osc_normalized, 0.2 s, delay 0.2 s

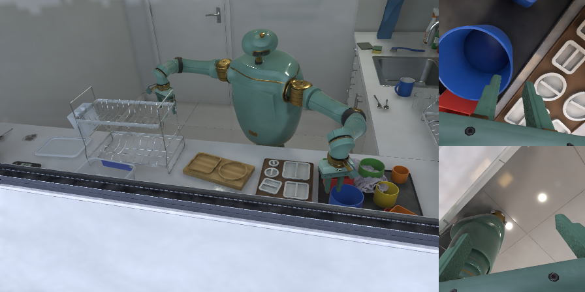R 419 -386 131, 0 0 -100, 0 -100 0, 110. L 451 620 153, 0 0 -100, 77 -64 0, 30. Base. Camera 1330 998 994, -55 -60 -57, -70 71 -7

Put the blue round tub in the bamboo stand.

[0.000, 0.000, 0.000, 0.000, 0.000, 0.000, -1.00, -0.001, -0.001, -0.131, -0.001, 0.002, 0.013, 0.46, 0.000, 0.000, 0.000]
